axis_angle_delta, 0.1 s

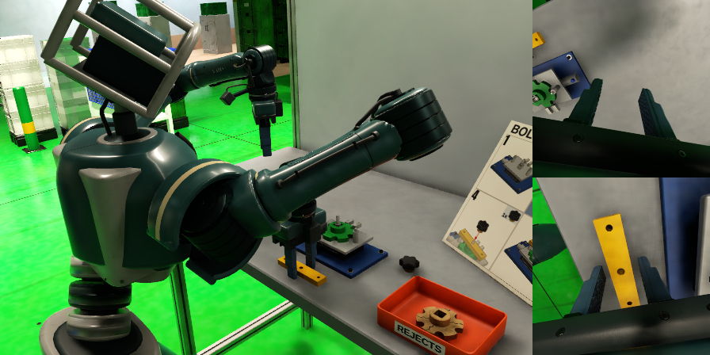R 293 -144 13, 0 0 -100, 100 0 0, 42. L 398 80 203, 0 0 -100, 56 83 0, 47. Base. Camera -275 -760 555, 58 73 -37, 76 -64 -6

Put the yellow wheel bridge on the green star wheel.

right position: 0.0 0.0 0.0; gripper: 0.2
base: 0.0 0.0 0.0
